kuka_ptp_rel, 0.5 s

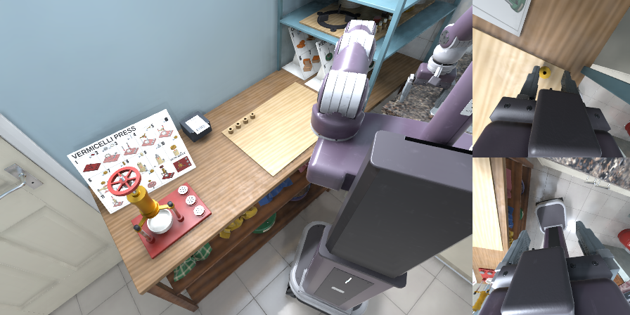R joints -24 24 15 116 0 25 24, 371 -51 311, 0 0 -100, 0 -100 0, 94. L joints 2 83 7 65 24 9 -35, 589 192 58, 29 -5 -96, -18 -98 0, 46. Torso joints 896. Base. Camera -484 171 948, 51 34 -79, 42 -90 -12

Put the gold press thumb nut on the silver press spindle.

R: PTP_REL {A1 0.02, A2 -0.04, A3 0.02, A4 0.06, A5 0.01, A6 -0.05, A7 -0.02}
L: PTP_REL {A1 1.42, A2 6.25, A3 -1.44, A4 -6.16, A5 -1.05, A6 1.47, A7 -0.24}
